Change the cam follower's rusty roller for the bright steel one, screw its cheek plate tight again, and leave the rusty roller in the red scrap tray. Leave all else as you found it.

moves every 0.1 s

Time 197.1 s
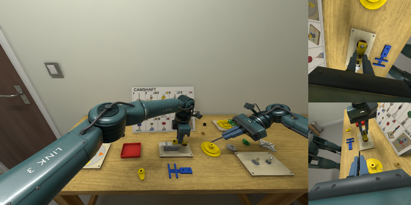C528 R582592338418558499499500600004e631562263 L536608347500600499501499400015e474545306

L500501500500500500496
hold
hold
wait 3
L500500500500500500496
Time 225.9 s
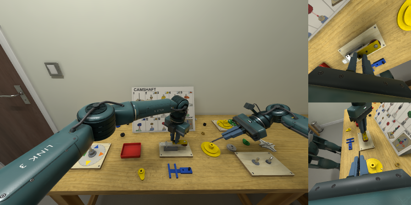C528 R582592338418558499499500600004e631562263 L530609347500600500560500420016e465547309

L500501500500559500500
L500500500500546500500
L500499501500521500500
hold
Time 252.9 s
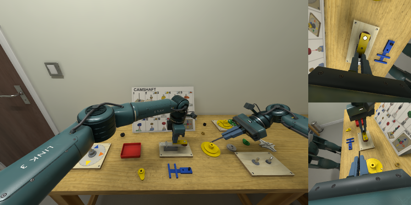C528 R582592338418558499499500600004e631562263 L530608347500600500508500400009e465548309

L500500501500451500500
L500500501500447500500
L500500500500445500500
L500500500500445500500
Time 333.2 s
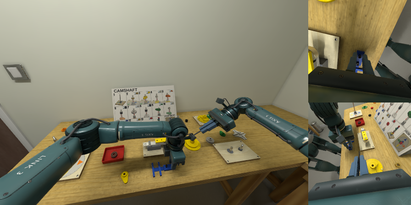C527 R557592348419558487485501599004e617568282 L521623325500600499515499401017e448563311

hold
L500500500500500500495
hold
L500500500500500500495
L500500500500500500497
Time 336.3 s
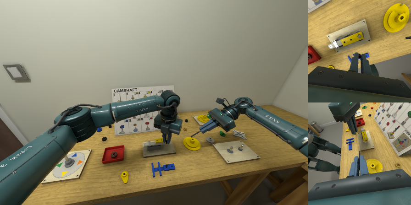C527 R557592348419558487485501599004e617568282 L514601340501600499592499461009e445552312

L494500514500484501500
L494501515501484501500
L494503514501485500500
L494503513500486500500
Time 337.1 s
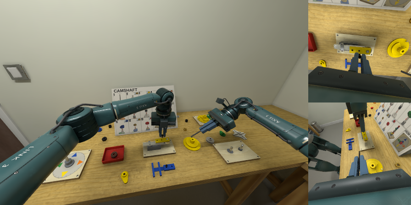C527 R557592348419558487485501599004e617568282 L510602350500600499600500502009e446552312

L499509502501491500500
L499514502500493500500
L499510501
L500503500500499500500
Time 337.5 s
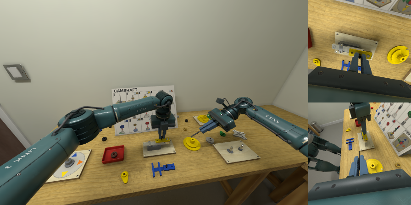C527 R557592348419558487485501599004e617568282 L510607351500600500599500514009e446554312

hold
hold
L500500500
L500500499
L499501499
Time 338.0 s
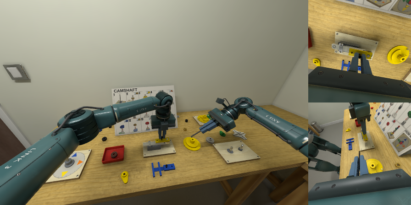C527 R557592348419558487485501599004e617568282 L510606351500600500599500515009e446554312

L499502499500499500500
hold
L499501499
L499502500
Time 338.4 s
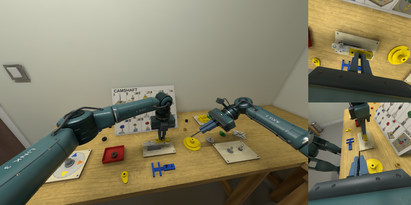C527 R557592348419558487485501599004e617568282 L509607351500600500599500515009e445555312

L500502500
L501502500
L501502500
L500503500
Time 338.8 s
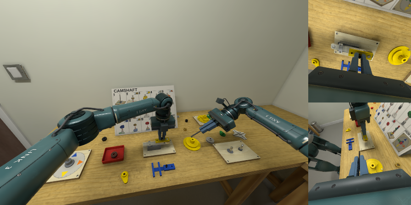C527 R557592348419558487485501599004e617568282 L510608351500600500599500515009e446555312

hold
L500502500
hold
L500502500
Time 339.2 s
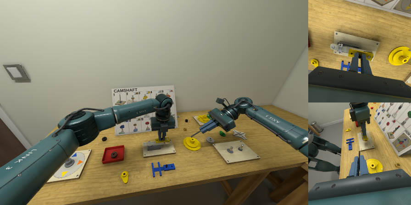C527 R557592348419558487485501599004e617568282 L510609351500600500599500515009e446556312

L500502500
L500502499
hold
L500500500
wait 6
L500500499
hold
hold
hold
hold
L500500500500502500500
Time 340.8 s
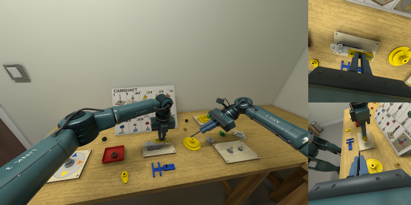C527 R557592348419558487485501599004e617568282 L510609351500600500599500515009e446556312

L500500500499507500500
L500500500499512500500
L500500499500515500500
L500500499500516499500
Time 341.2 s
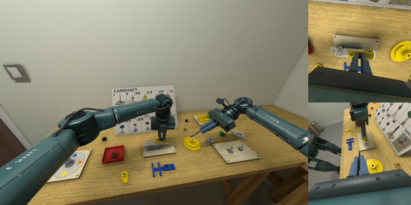C527 R557592348419558487485501599004e617568282 L510609351500600500600500499009e446555312

L500500499500515500500
L500500499500515500500
L500500499500515500500
L500500499500515500500
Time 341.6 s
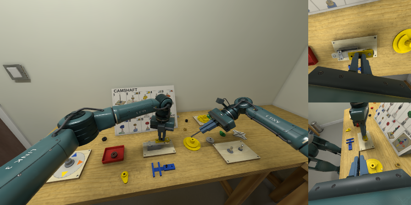C527 R557592348419558487485501599004e617568282 L510609351501600500597500476009e446555312

L500500499500515500500
L500500499500515500500
L500500499500515500500
L500500499499515500500
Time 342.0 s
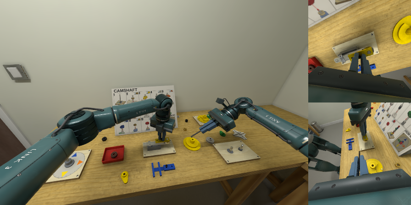C527 R557592348419558487485501599004e617568282 L510609351500600500589500455009e445555312

L500500499499516500500
L500500499500515500500
L500500499500515500500
L500500499500515500500
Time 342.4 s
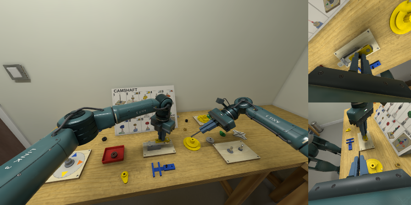C527 R557592348419558487485501599004e617568282 L510609351500600500576500435009e446555312

L500500499500515500500
L500500499499514500500
L500500499499508500500
L500500499500502500500
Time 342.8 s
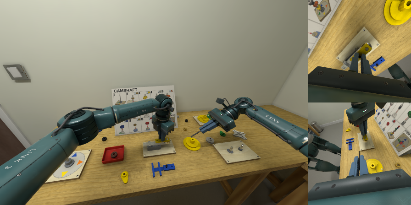C527 R557592348419558487485501599004e617568282 L510609351500600499563499422009e446555312

hold
hold
L500500499500504500500
L500500499500517500500
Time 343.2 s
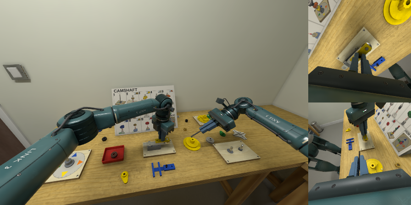C527 R557592348419558487485501599004e617568282 L510609351500600500561500420009e445555312

L500500499500530500500
L500500499499537500500
L500500499499538500500
L500500499500538500500
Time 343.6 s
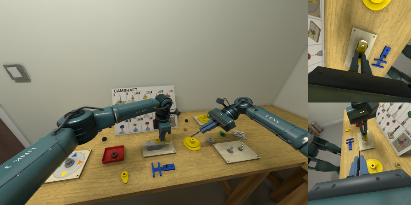C527 R557592348419558487485501599004e617568282 L510609351500600499514499401009e446554312

L500500499500538500500
L500500499500537500500
L500500499500537500500
L500500499500538500500
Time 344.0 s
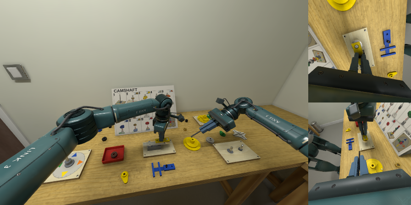C527 R557592348419558487485501599004e617568282 L510609351500600500458500409009e445554312

L500500499500537500500
L500500499500537500500
L500500499500537500500
L500500499499537500500
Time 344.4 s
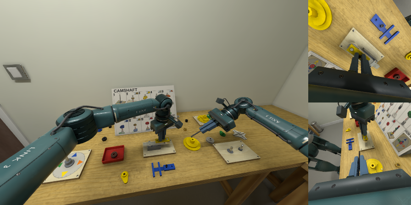C527 R557592348419558487485501599004e617568282 L510609351500600500416500446009e445553312

L500500499499538500500
L500500499500537500500
L500500499500537500500
L500500499500537500500
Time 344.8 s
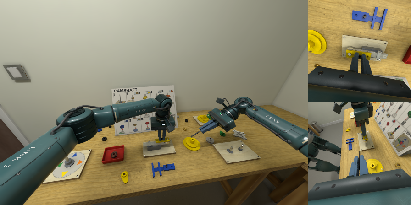C527 R557592348419558487485501599004e617568282 L510609351500600500400500501009e445553312

L500500499500537500500
L500500499500537500500
L500500499500528500500
L500500499500512500500
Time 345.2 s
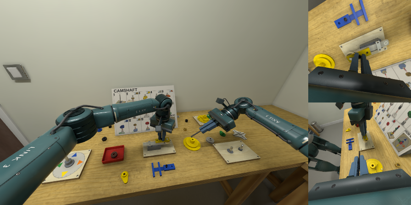C527 R557592348419558487485501599004e617568282 L510609350500600500413500550009e445553312

hold
hold
L500500500500500500507
hold
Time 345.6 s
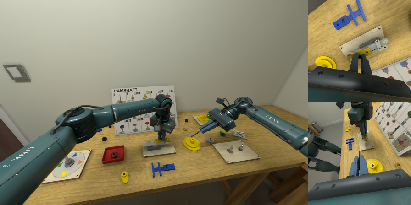C527 R557592348419558487485501599004e617568282 L510609350500600500415500552013e445553312

hold
hold
hold
L500500500500494500500
L500500500500473500500
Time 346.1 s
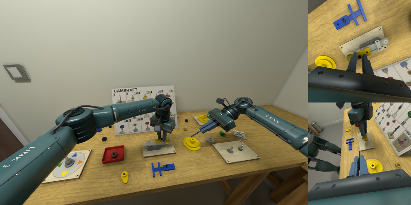C527 R557592348419558487485501599004e617568282 L510609350500600500413500549016e445553312

L500500500500452500500
L500500500500442500500
L500500500500440500500
L500500500500442500500
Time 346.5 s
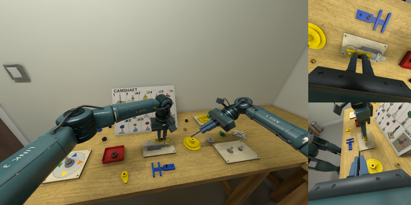C527 R557592348419558487485501599004e617568282 L510609351500600500404500471016e445553312

L500500501500441500500
L500500501500441500500
L500500500500442500500
L500500499500442500500
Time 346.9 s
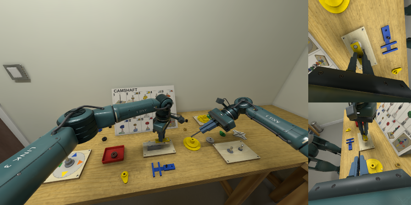C527 R557592348419558487485501599004e617568282 L510609351499600500463500407016e446553312

L500500499500441500500
L500500500500440500500
L500500500500441500500
L500500499500442500500
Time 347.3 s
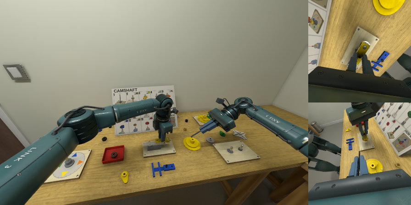C527 R557592348419558487485501599004e617568282 L510609351500600499550500413016e446554312

L500500499500447500500
L500500500500469500500
L500500501500490500500
hold
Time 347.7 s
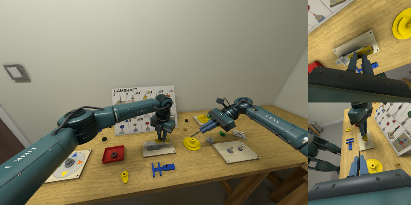C527 R557592348419558487485501599004e617568282 L510609351500600499586500448016e446554312

hold
hold
L500500500500500500496
hold
L500500500500500500497
